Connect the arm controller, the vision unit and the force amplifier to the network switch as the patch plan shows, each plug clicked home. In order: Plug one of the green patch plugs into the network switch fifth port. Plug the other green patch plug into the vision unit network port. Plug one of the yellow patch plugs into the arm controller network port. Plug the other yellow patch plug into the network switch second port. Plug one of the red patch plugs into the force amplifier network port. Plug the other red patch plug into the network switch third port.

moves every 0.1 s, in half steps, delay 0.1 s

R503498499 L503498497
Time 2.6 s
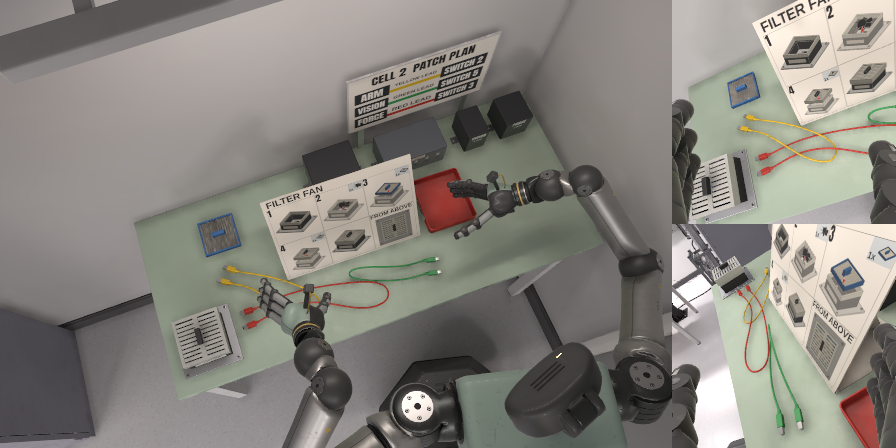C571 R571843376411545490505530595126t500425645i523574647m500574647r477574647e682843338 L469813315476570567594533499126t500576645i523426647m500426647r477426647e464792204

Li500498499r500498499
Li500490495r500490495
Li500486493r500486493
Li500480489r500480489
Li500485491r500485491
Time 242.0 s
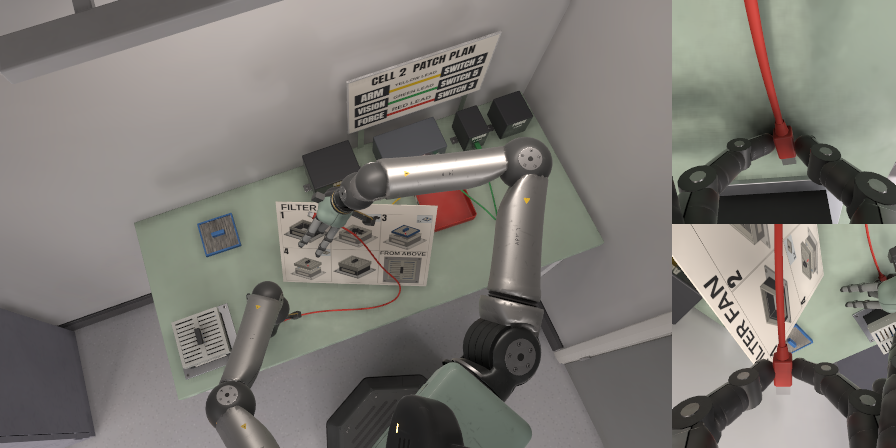C571 R483819364461591510474500403010t500485644i523586642m500512646r477578645e583742361 L435901308468594492514497401013t500517646i523402633m500486647r477402633e441795253

Lt500483493i500499499m500523489r500500499
L501510498t500478489i500503502m500531483r500503502
L500502500i500506505r500504503
L500490504i500506505r500504503
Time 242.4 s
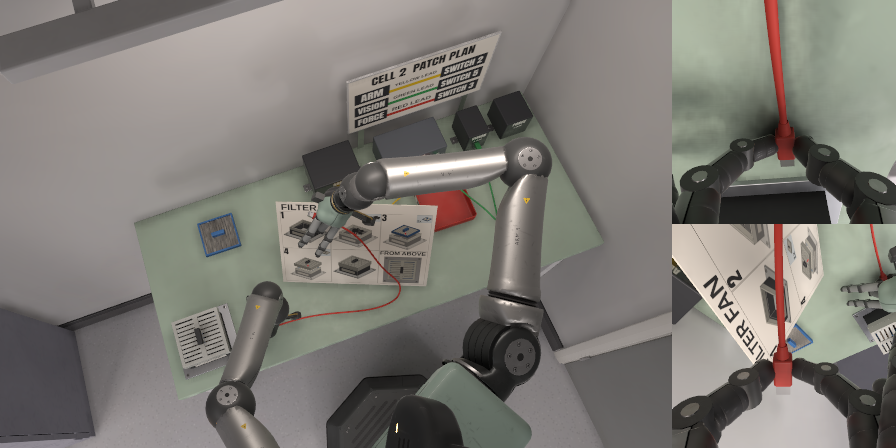C571 R483819364461592510474500403010t500485644i523586642m500512646r477578645e584742361 L435901308468594492514496401008t500515644i523404634m500489645r477408638e441795253

L499476506i500507505
R502496496 L498466504t500485494m500521490r500501501
L497464501t500491497i500504503m500512496r500501501e493476506
Re498494499 L499466502i500505503e498472510
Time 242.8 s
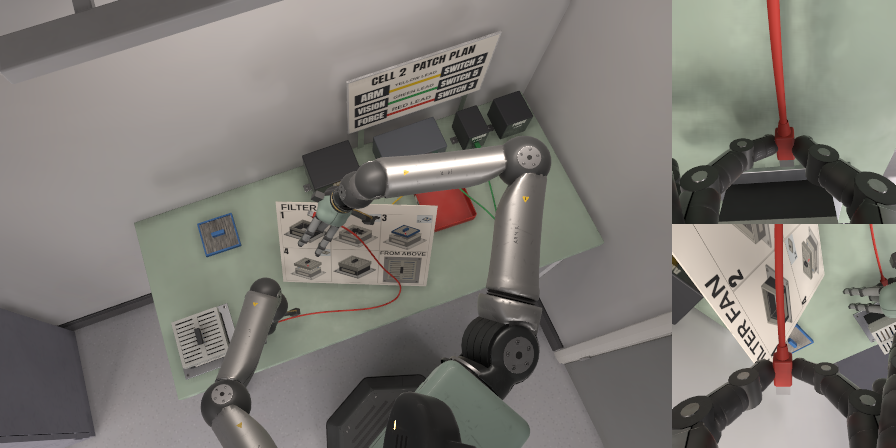C571 R483819365461592510474500403010t500485644i523586642m500512646r477578645e584742361 L435895310468594493514497401009t500515644i523410639m500488646r477411640e439791253

L500476500m500513495e500478509
L501488498i500501501
L499496497i500502501
hold
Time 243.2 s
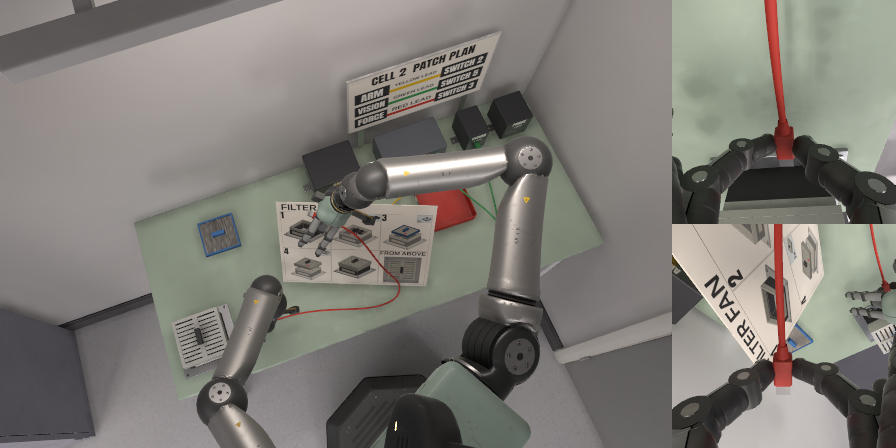C571 R483819365461592510474500403010t500485644i523586642m500512646r477578645e584741361 L435892310468594493514497401010t500515644i523414642m500488646r477413641e438788254

Li500501500m500514494
Li500501500
Li500502501
L502500495i500504502
hold
L500498496
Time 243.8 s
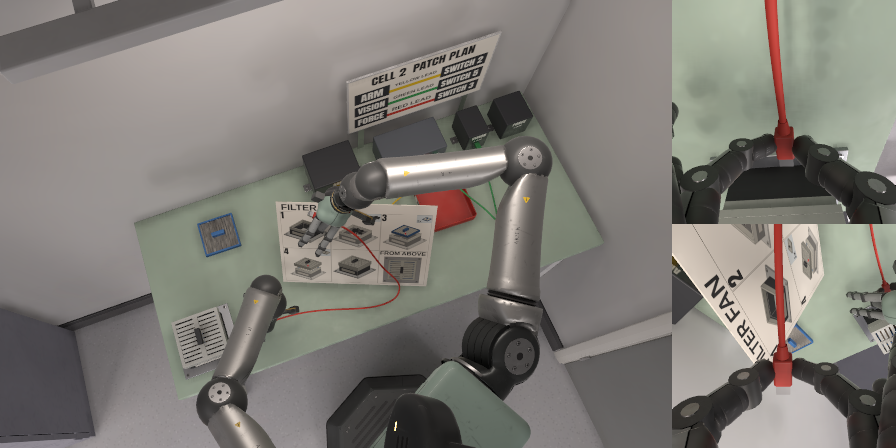C571 R483819364461592510474500403010t500485644i523586642m500512646r477578645e584741361 L435893310468594493514497401010t500515645i523418644m500488646r477413641e438789254

hold
Li500502501
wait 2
L501494498500502500500
R499494497501502503500t500509497m500484493 L503474497502512501500t500490496m500515493e489476500
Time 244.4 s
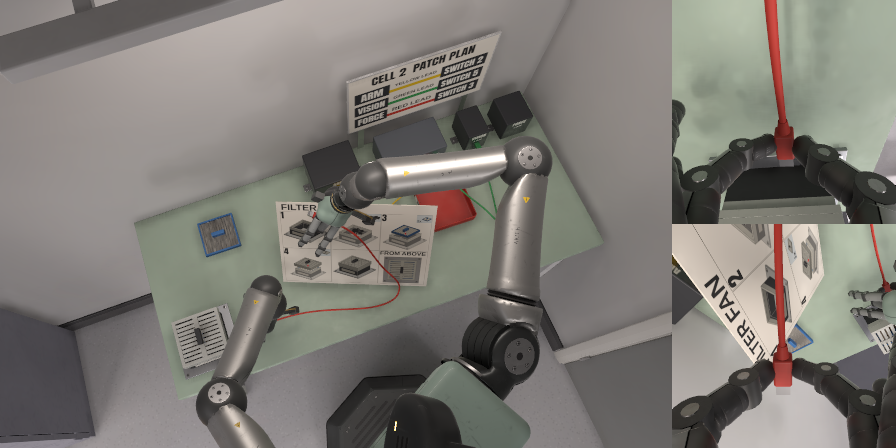C571 R483819365461592510474500403010t500485644i523586642m500512646r477578645e584741361 L435892310468594493514497401010t500515645i523421645m500488646r477413641e438788254

R498490499m500484492 L506452496502524501500m500516493e478448499
R496488498502502501500 L509436495504530502500e473428497
R496488500502504501500 L513428495504534502500e472426490
R496488500501504503500 L513422495502534501500e475434487
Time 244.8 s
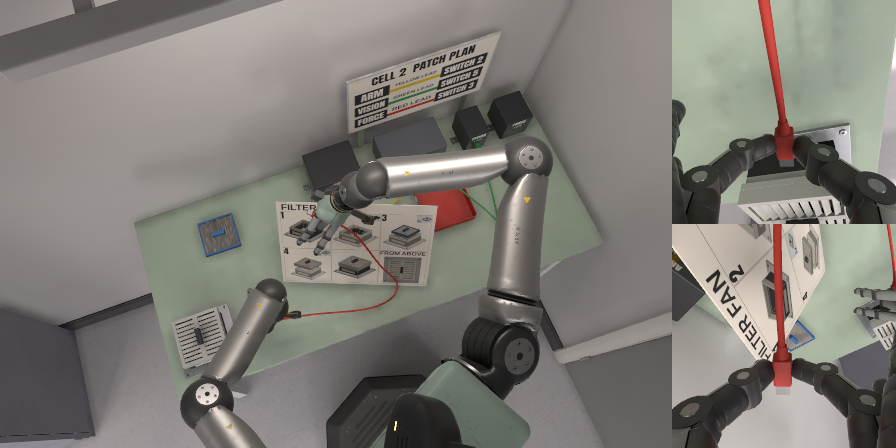C571 R482817365460591512472500404010t500484645i523586642m500511646r477578645e584741360 L436880310466594502492499400009t500515644i523421645m500488646r477413641e432774252

R496486500499504502500 L516418498502534501500t500487495m500519491e481424489
R495486502499504502500 L521412498502536501500t500485493m500523488e489416491
R495486502501504503500 L523408497500536500500t500486494i500501500m500521489e489420484
R496486500501504503500 L528406495500534500500t500489496m500517492e491430481
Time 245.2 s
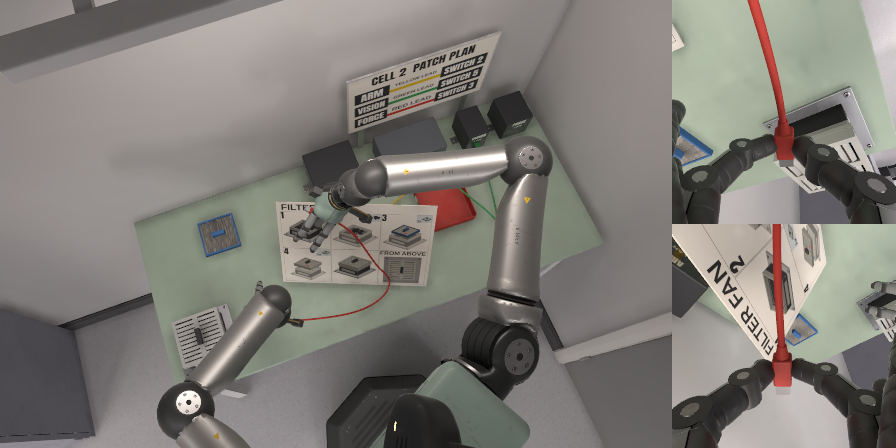C571 R481814366459590513469499405010t500484645i523586642m500511646r477578645e584740360 L440861310467594512466500406009t500515644i523421645m500488646r477413641e428757249

R494484499502504501500 L530402496502534501500t500487494i500501500m500521489e501418483
R494484499502504501500 L535402496502532501500t500489496i500501500m500517492e511410485
R495484498501504503500 L538404493499530502500t500486494m500521489e510422483
R496486498501504503500 L540408494499528502500t500484493m500524487e507438479
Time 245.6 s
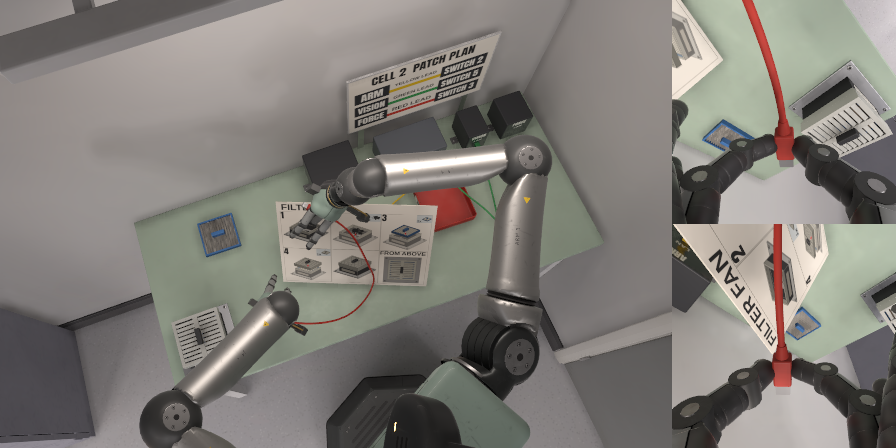C571 R479811367458589515466500406010t500484645i523586642m500511646r477578645e583739360 L448840310470593520444500417009t500515644i523423645m500488646r477413641e429738244

R496486500501504503500 L542406494502528501500t500481492m500527485e512438479
R496488500 L544408493502526501500t500479490m500530482e524420476
R495486498502502501500 L544410493502524501500t500477488m500533479e528424475
R496488498502502501500 L543418493500522500500e522446479
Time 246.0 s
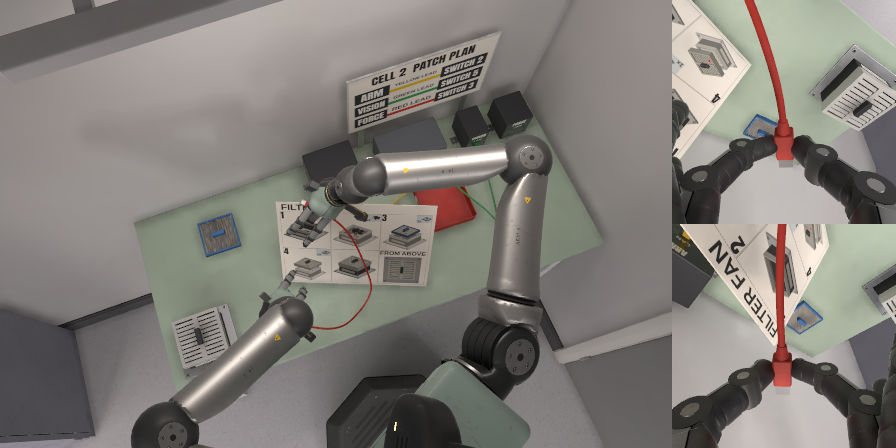C571 R478809368457589516464500407010t500484645i523586642m500511646r477578645e583738360 L457820310474593526429500430008t500514644i523423645m500488646r477413641e433722239

R496488498501502503500 L538426493500518500500e515460480
R496490498 L528444495500514500500t500478489e513470486
R499494497500502500500 L519462496500510500500t500480490m500531482
R499496497 L511480496t500483492m500527485
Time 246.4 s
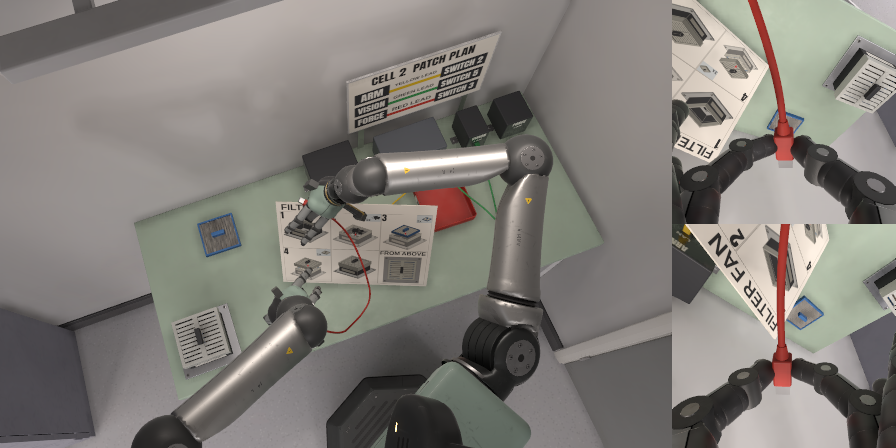C571 R478807368456588517463499407010t500484645i523586642m500511646r477578645e582737360 L464808309477593529422500438008t500514644i523423645m500488646r477413641e436715235

Lt500489495i500502501m500519491r500500499
Lt500491497i500501501m500516493
Lr500498499
L502498496t500490496i500499500
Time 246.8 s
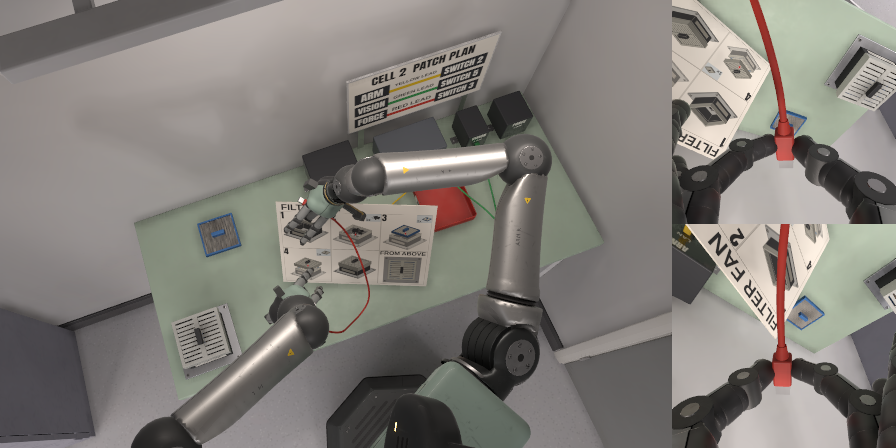C571 R478807368457588517463500407010t500484645i523586642m500511646r477578645e582737360 L464807309477593529421500438009t500515645i523424646m500488646r477416643e436714235

hold
hold
hold
Rt500510496m500485493
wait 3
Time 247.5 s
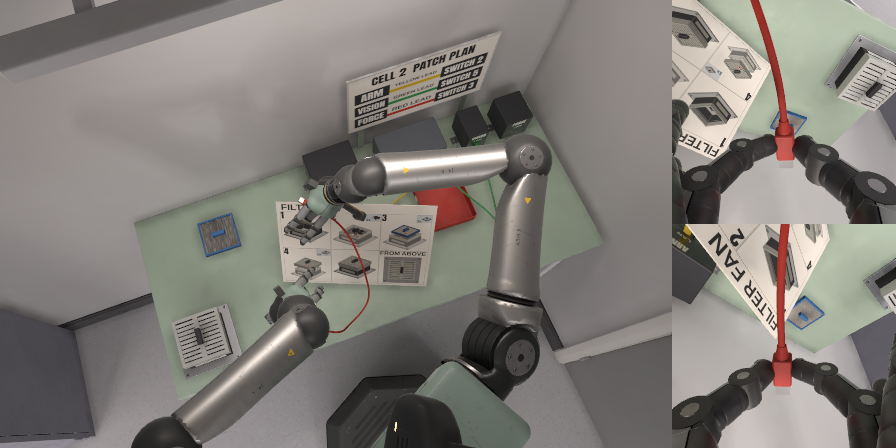C571 R478807368456588517463500407010t500484645i523586642m500511646r477578645e582737360 L465807309477593529421500438009t500515645i523423646m500488646r477413641e436714235

hold
hold
hold
hold
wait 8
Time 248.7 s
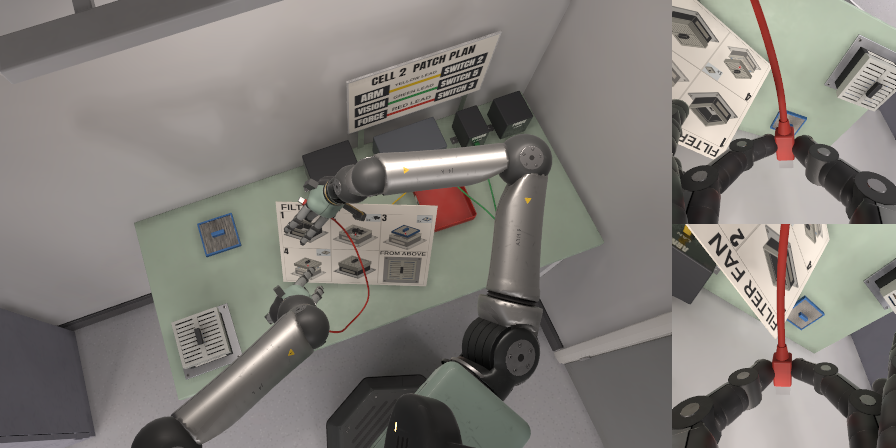C571 R478807368456588517463500407010t500484645i523586642m500511646r477578645e582737360 L465807309477593529421500438009t500515645i523423646m500488646r477413641e436714235

hold
hold
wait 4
B500499495
B500496485
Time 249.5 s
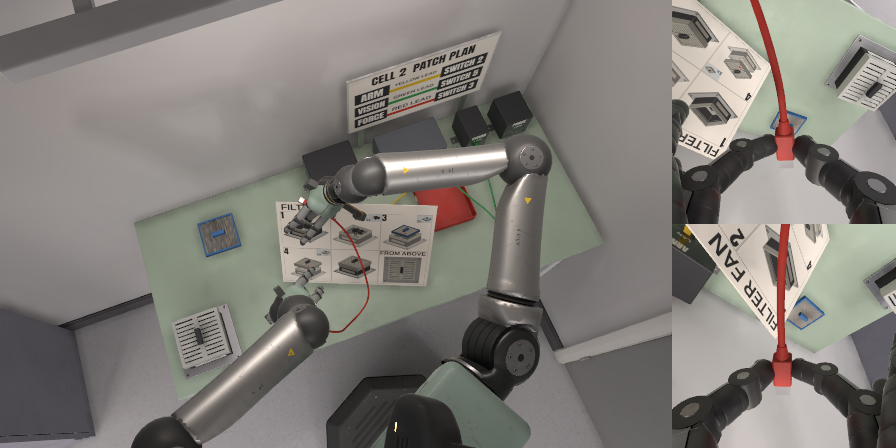C571 R478807368457588517462500407010t500484645i523586642m500511646r477578645e583737359 L465807309477593529421500439009t500515645i523423646m500488646r477413641e436714236

B500494473
B499491462
B499489452
B498486444
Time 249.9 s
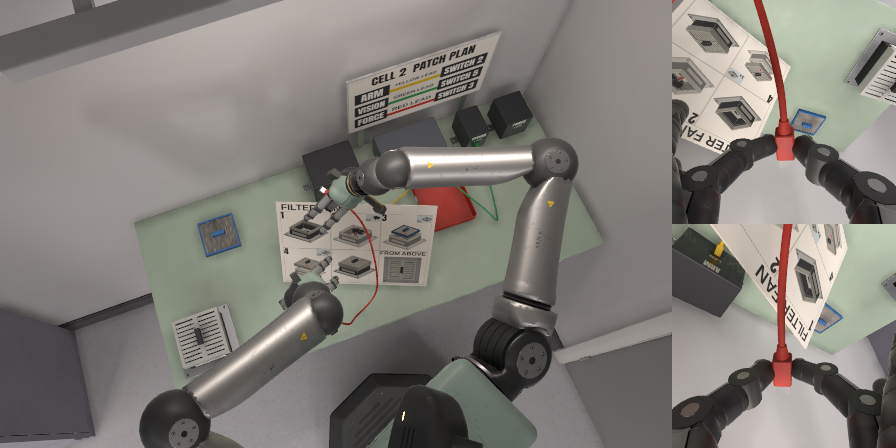C571 R497807377459588522452500412010t500484645i523586642m500511646r477578645e601737357 L477807320481593532415500448009t500515645i523423646m500488646r477413641e441714250

B498485436
B498483430
B498483426
B498482423
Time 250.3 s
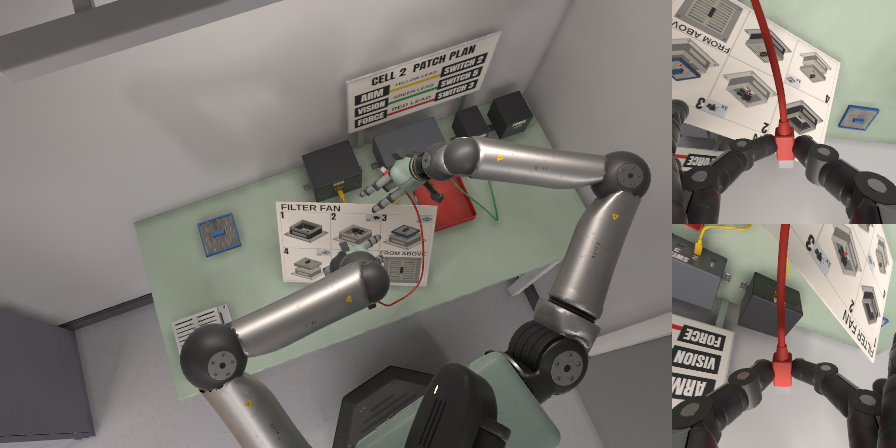C571 R537807388464588530435500424009t500484645i523586642m500511646r477578645e633737347 L505807336487593535406500466009t500515645i523423646m500488646r477413641e455714275

B498482422
B498482424
B498483426
B498484431
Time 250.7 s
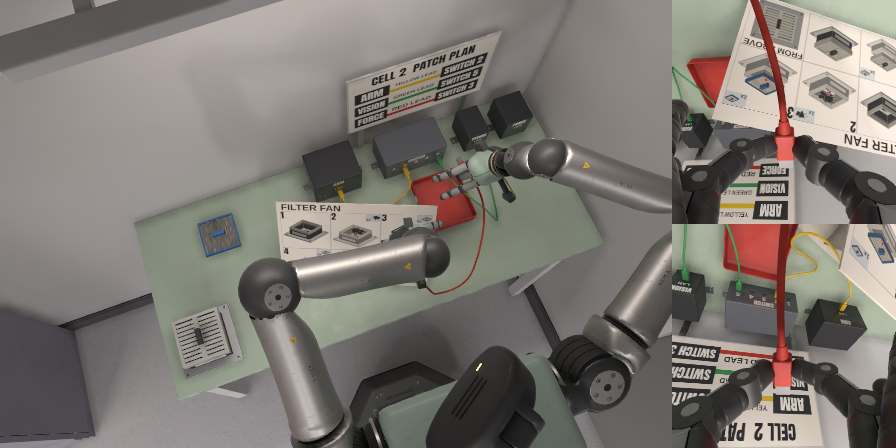C571 R582807390472588537419499441009t500484645i523586642m500511646r477578645e666737328 L539807347496593537401500489009t500515645i523423646m500488646r477413641e476714299

B498486438
B498488447
B499489455
B500492465
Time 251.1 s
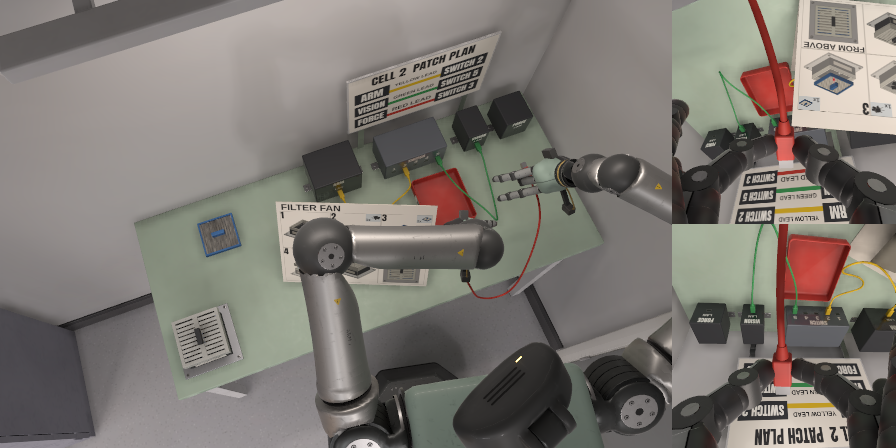C571 R613807385479588542411499455009t500484645i523586642m500511646r477578645e686737309 L565807350502593537400500506009t500515645i523423646m500488646r477413641e494714313

B500495476
B500497488
B503499497
B510501501
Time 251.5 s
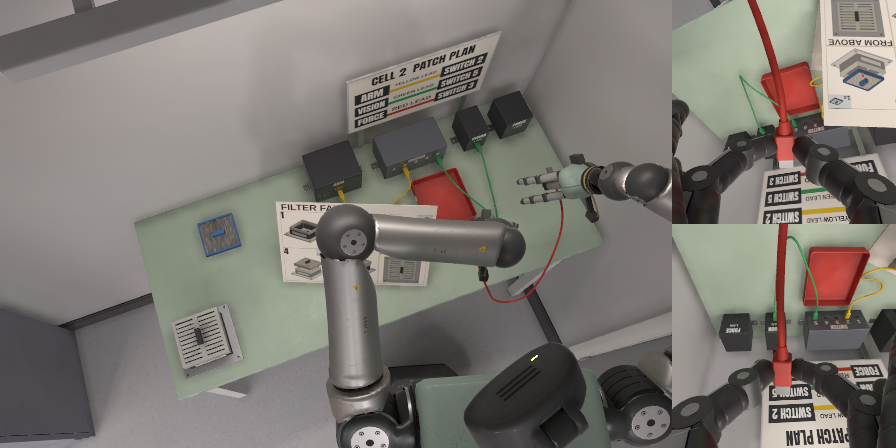C571 R622807383481588543409499460009t500484645i523586642m500511646r477578645e691737305 L571807350504593537401500511009t500515645i523423646m500488646r477413641e499714317

B521503502
B531504502
B539505502
B545505503
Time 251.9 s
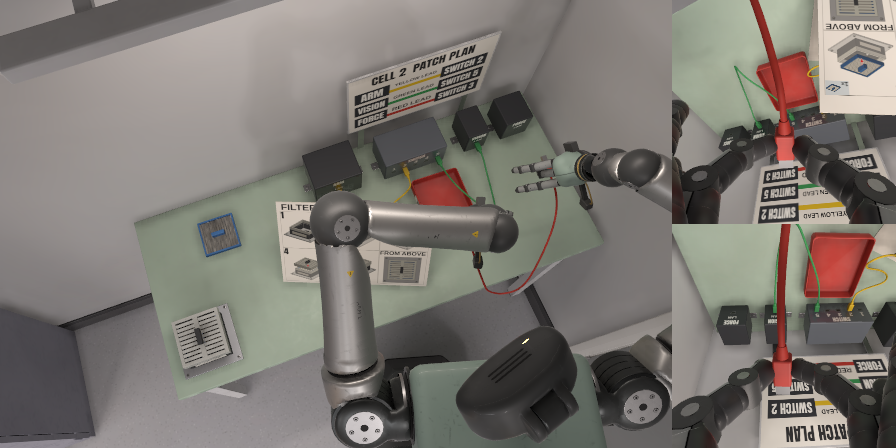C571 R618807395481588543409500459010t500484645i523586642m500511646r477578645e688737318 L568807362504593537401500510009t500515645i523423646m500488646r477413641e496715329

B547506503
B547506503
B545505503
B540505503
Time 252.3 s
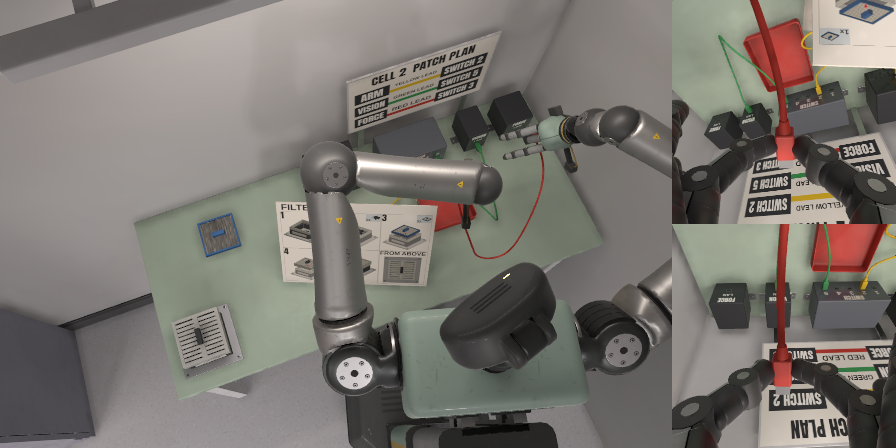C571 R613807417480588542409500458010t500484645i523586642m500511646r477578645e683737339 L563807383503593537400500509009t500515645i523423646m500488646r477413641e492714348

B534504502
B525503501
B515502501
hold
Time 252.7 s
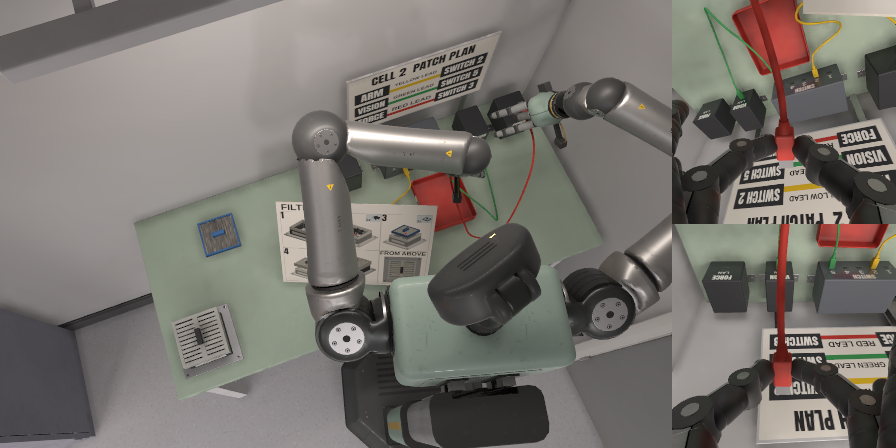C571 R610808429480589542409499458010t500484645i523586642m500511646r477578645e681737350 L560808395503593537400500509009t500515645i523423646m500488646r477413641e489714359

hold
hold
hold
L497502507500500500500
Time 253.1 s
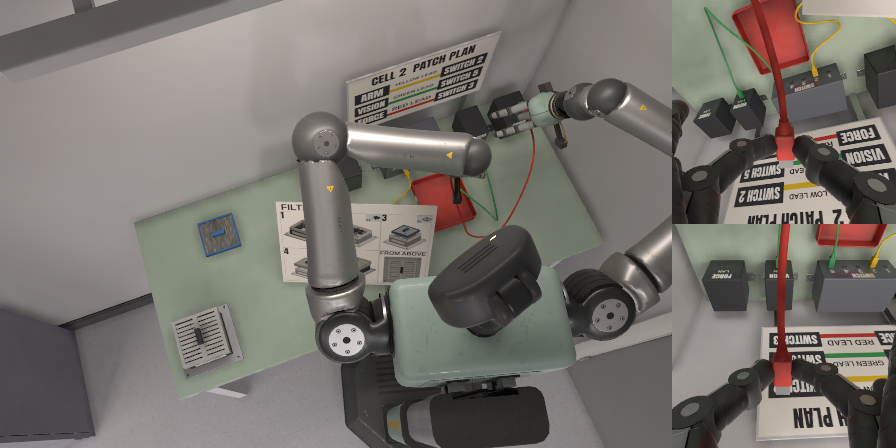C571 R610807427480588543409500458010t500484645i523586642m500511646r477578645e681737350 L560807393503593537400500509009t500515645i523423646m500488646r477413641e489714359

hold
hold
hold
hold
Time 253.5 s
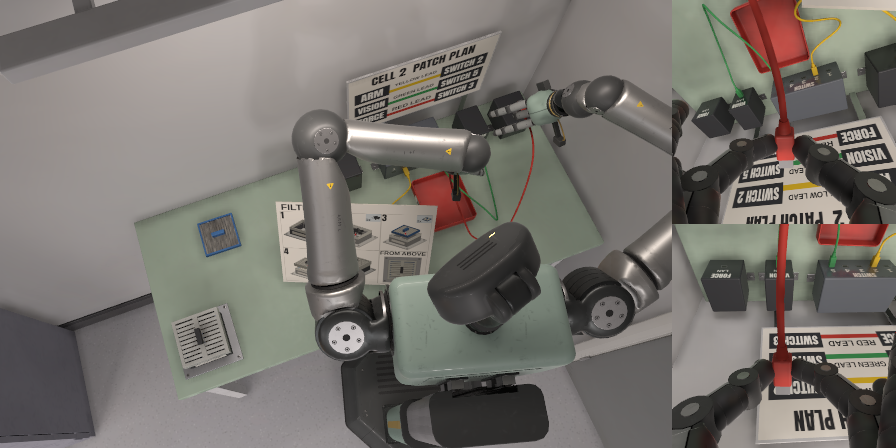C571 R610807429480588542409499458010t500484645i523586642m500511646r477578645e680737351 L560807395503593537400500509009t500515645i523423646m500488646r477413641e489714359

R498496495 L498498495
hold
hold
hold
